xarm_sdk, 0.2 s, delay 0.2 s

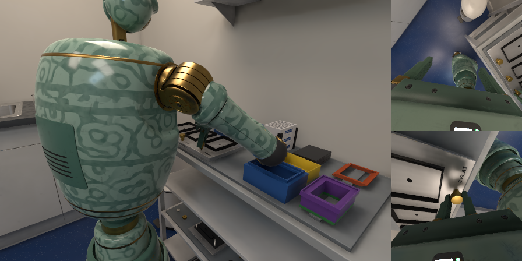R 333 -126 65, -4 24 -97, -99 -15 0, 26. L 379 347 219, 1 0 -100, 29 -96 0, 110. Base. Camera -361 -533 400, 80 50 -33, 53 -85 1
right.set_servo_cartesian([332.5, -125.8, 64.9, -179.9, 14.2, -81.3])
right.set_gripper_position(203)
left.set_servo_cartesian([379.4, 347.3, 218.7, 180.0, -0.4, 16.7])
left.set_gripper_position(850)
base.move(0.0, 0.0, 0.0)

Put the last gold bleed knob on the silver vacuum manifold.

right.set_servo_cartesian([333.2, -128.1, 59.9, -179.8, 14.0, -81.3])
right.set_gripper_position(103)
left.set_servo_cartesian([380.0, 345.7, 218.4, 180.1, -0.3, 16.7])
base.move(-0.1, 0.1, 0.0)
